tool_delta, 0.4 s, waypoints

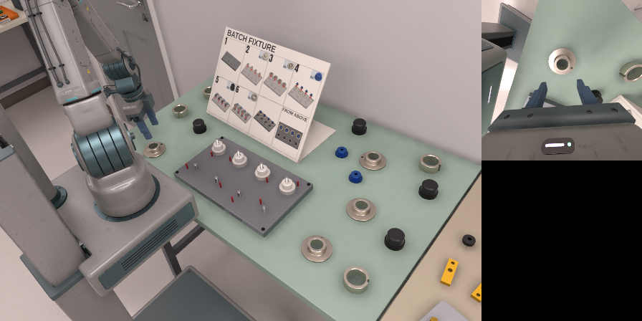R -375 753 986, 13 99 -2, 13 1 99, 60. Base. Camera 850, -8 68 73, 99 12 0

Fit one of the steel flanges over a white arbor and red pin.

R520502529498500482500 B500500500
